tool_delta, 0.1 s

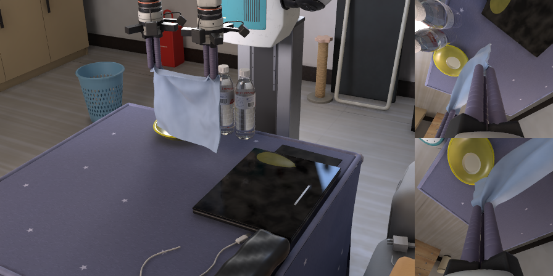R -171 528 1504, 0 100 0, 91 0 -41, 9. L -7 528 1407, 0 100 0, 25 0 -97, 9. Camera 1460, -2 46 89, 100 4 0

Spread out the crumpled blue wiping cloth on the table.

R500500500500500500495 L500500500500500500496
